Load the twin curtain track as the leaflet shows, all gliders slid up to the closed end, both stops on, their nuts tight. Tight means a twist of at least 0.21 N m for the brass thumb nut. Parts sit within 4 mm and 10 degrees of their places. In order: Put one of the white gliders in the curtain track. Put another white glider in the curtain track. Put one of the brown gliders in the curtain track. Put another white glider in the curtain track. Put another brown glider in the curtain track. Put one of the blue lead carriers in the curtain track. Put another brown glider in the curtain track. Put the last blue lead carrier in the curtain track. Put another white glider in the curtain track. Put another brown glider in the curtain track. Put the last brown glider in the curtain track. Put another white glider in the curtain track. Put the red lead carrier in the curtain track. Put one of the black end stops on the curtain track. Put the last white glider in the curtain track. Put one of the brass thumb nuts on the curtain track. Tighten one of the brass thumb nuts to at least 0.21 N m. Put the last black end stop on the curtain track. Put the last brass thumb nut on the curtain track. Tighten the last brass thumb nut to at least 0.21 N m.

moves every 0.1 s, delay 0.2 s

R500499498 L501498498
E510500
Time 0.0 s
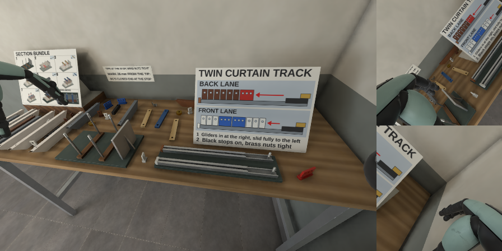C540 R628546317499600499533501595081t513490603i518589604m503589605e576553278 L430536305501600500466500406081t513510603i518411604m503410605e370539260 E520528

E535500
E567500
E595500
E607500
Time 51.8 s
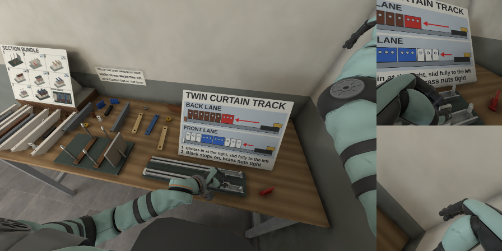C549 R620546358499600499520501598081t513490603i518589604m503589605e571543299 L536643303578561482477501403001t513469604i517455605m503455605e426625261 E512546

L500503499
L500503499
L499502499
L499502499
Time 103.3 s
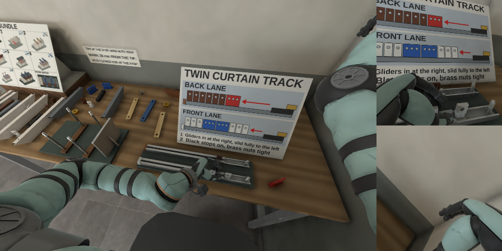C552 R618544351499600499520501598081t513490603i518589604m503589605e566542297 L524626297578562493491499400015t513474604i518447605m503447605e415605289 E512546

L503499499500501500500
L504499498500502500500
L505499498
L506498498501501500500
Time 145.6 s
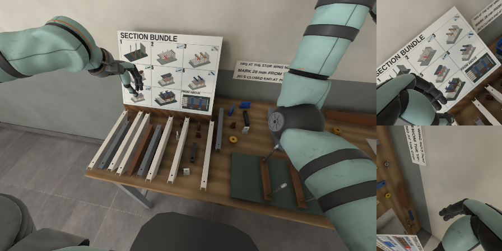C552 R604528330568550447550520584081t513490603i518589604m503590605e555560296 L460575343518598496479500402016t513475605i518446605m503446605e382533286 E512546

R474456504453527444500e537517493
R454469520450532440500
R440483532450538435500e544517485
R439489533458538436500
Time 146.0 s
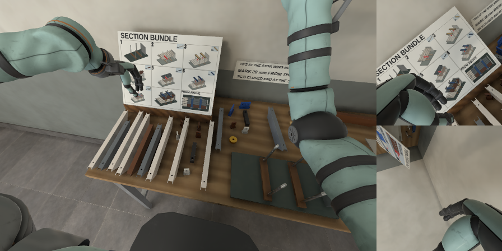C552 R600505326547455425587509549081t513490603i518589604m503590605e569566294 L460575343518598496479500402016t513475605i518446605m503446605e382533286 E512546

R448490524468533442500
R458490516474528451500e550498479
R468493517475525460500
R480497523474522469500
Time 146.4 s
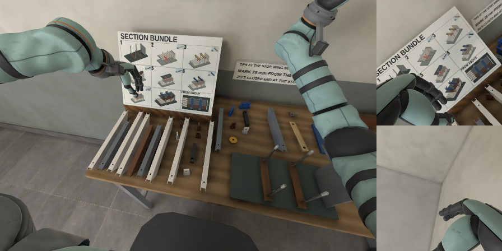C552 R569498342441423478577438512081t513490603i518589604m503590605e594571284 L460575343518598496479500402016t513475605i518446605m503446605e381534285 E512546

R489501526472519476500
R494506526470516481500
R495513522469514482500
R496521517469513481500
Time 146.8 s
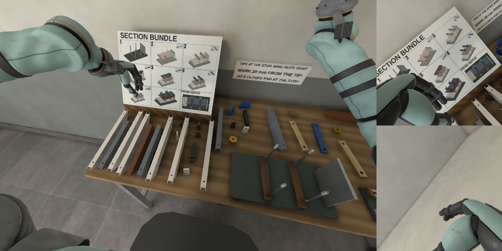C552 R560498353415452521552417520081t513490603i518589604m503590605e605567278 L460575343518598496479500402016t513475605i518446605m503446605e381533286 E512546

R497530512469512480500
R499538506469511479500
R500543499470509478500e519483481
R503546491471508477500e516484482
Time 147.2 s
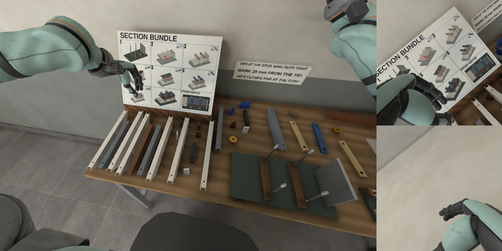C552 R558513364415500553533422553081t513490603i518589604m503590605e616561268 L460575343518598496479500402016t513475605i518446605m503446605e381533286 E512546

R505549484472506476500e515484482
R508549478474505476500e514484483
R511546474475504477500e511485484
R514542472477504478500e509487486
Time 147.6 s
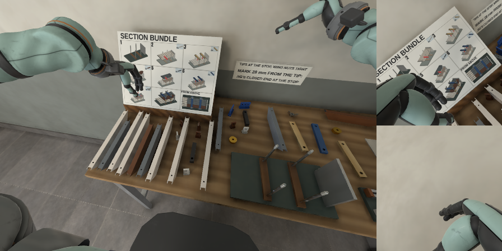C552 R561536360430550551518443580081t513490603i518589604m503590605e623556260 L460575343518598496479500402016t513475605i518446605m503446605e381534286 E512546

R515537470479503478500e508488487
R516534470481501480500e506490490
R516527471483500482500e505490490
R515522473485500484500e503493493
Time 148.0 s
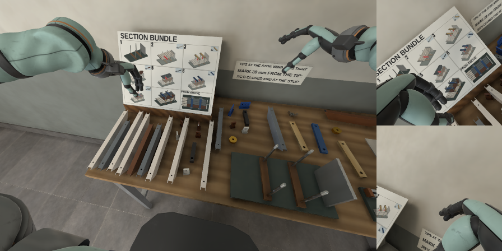C552 R568556347454583533508467594081t513490603i518589604m503590605e627551253 L460575343518598496479500402016t513475605i518446605m503446605e381533286 E512546

R513516476488500486500
R511512480491500488500e502495496
R509508485493500491500
R506505490495500494500
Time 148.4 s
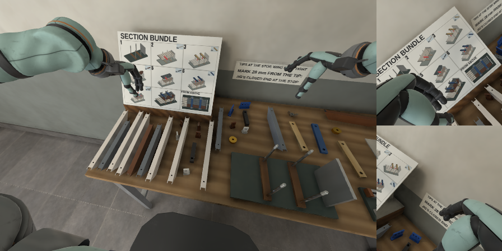C552 R575566336475596515503486599081t513490603i518589604m503590605e629548249 L460575343517598496479500402016t513475605i518446605m503446605e381534286 E512546

R503502494497500497500
hold
hold
hold
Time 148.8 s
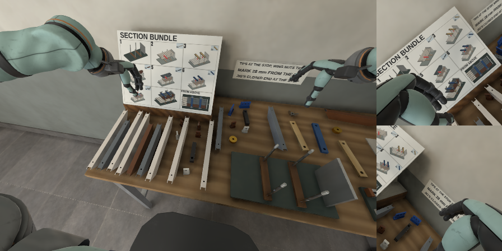C552 R577568332482598509503492600081t513490603i518589604m503590605e629547248 L460574343517598496479500402016t513475605i518446605m503446605e381533286 E512546

hold
hold
R499498500
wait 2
R499505506t500501500i500499500m500499500 L507504498501500497500
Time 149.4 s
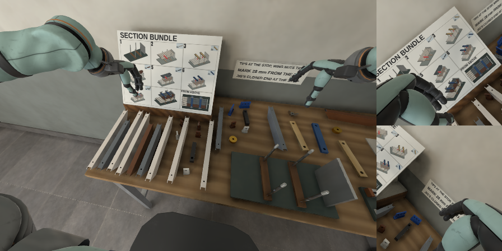C552 R577568332482598508503492600081t513490603i518589604m503590605e629547249 L460575343517598496479500402016t513475605i518446605m503446605e381533286 E512546

R498511515501499500500t500506501i500494501m500493500 L516510497501500494500
R496519524502499501500t500511501i500489501m500488500 L524516497501499491500
R494525531502499501500t500515501i500486501m500488500 L529521498502499488500
R494527534502498500500t500513500i500488500m500488500 L532523498503499486500
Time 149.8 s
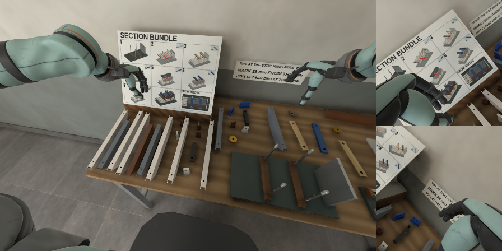C552 R576573339481598509502491600075t513495604i518583605m504583605e627551254 L467579343525597497480502402016t513475605i518446605m503446605e383537289 E512546

R494527535503499500500t500512500i500489500m500488500 L532523496503499486500
R494526534503499501500t500512500i500489500m500488500 L532523495503498487500
R494525534503499501500t500513500i500488500m500488500 L533524495503498487500
R494526534503499500500t500511500i500488500m500488500 L534524496503499486500
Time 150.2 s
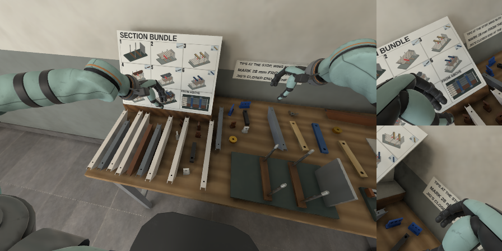C552 R574584352480597511500489599048t513509605i518569606m504570605e622559261 L480588342542591501482509402016t513475605i518446605m503446605e385545293 E512546

R494527534503499500500t500510500i500494500m500489500 L533524496503499486500
R494527533503499501500t500503500i500494500m500495500 L528523497502499488500
R495526531503499500500t500504500m500496500 L523523497502499491500
R496525525503499500500t500503499i500496499m500499499 L517522498
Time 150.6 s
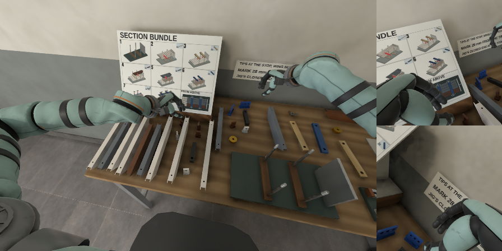C552 R571598369478597513497486599021t513522605i518557606m504555605e610569273 L496600340560580504487516402016t513475605i518446605m503446605e393568299 E512546

R497524518t501511497i500492498m500495499 L512520498
R498523512t500502500i500498500m500499500 L511520498
R499522508t500506499i500496499m500498500 L510520498e511516499
R499522506t499496502i500503501m500502501 L509520499
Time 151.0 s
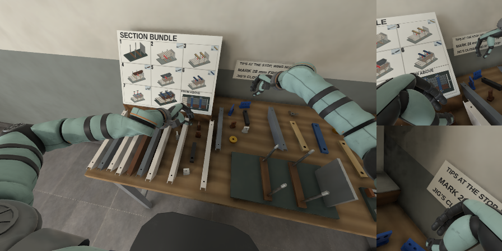C552 R570609379478596514496484599009t513529603i518550605m504552605e601573279 L503610340563577506488517402016t513475605i518446605m503446605e399579298 E512546

R499521506t499497501 L509519499
R499517505m500501500 L507515499
R500511503t500498500i500502500 L505510499
R500505501 L503505499
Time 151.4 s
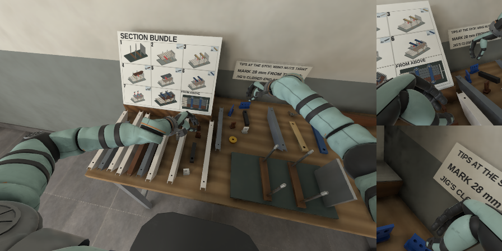C552 R569619382478596515496484599014t512526605i518553605m504554605e595577281 L507619340563577506488517402016t513475605i518446605m503446605e403586298 E512546

hold
hold
hold
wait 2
L500499500
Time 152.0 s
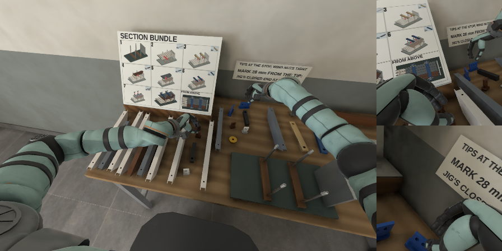C552 R569621383478596515497484599016t512525605i518554605m504553605e594577281 L507621340563577506488517402016t513475605i518446605m503446605e404587297 E512546

L500499500500500499500
hold
hold
hold
R499500499 L500500499
